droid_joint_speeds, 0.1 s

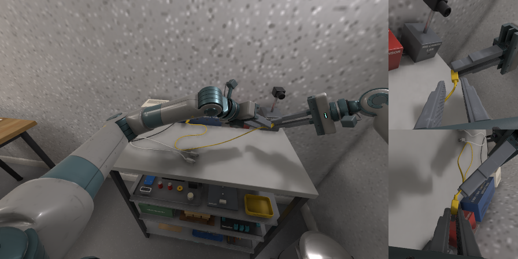R joints 67 39 -44 92 -77 73 -113, 693 -114 126, 17 81 -56, 29 50 81, 12. L joints 75 29 -64 116 -124 59 74, 654 -67 134, 51 -70 -50, -41 -71 58, 31. Torso joints 561. Base. Head 20 36. Camera 138 28 451, 76 27 -60, 33 -94 0

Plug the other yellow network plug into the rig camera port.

[0.00, 0.00, 0.00, 0.00, 0.00, 0.00, 0.00, 1.00, -0.06, -0.13, -0.03, -0.16, -0.07, -0.10, -0.08, 0.76, 0.000, 0.000, 0.000, 0.00, 0.00, 0.00]
